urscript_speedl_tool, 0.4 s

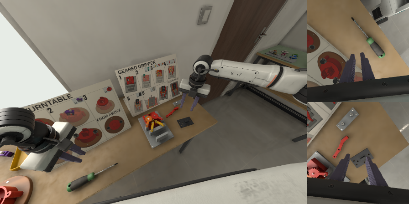R 193 461 368, 0 100 0, 91 0 -40, 47. L -297 454 107, 1 100 1, -8 1 -100, 16. Base. Head -10 49. Camera 568, 0 75 66, 100 0 0

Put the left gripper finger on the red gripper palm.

speedl(in_tool([-0.022, -0.147, 0.048, 0.00, -0.01, 0.86]), a=5) # right
rq_move(161) # right
speedl(in_tool([-0.211, 0.141, -0.009, 0.00, -0.01, -0.30]), a=5) # left
rq_move(223) # left
set_base([0.000, 0.000, 0.000])
set_head([0.00, 0.00])
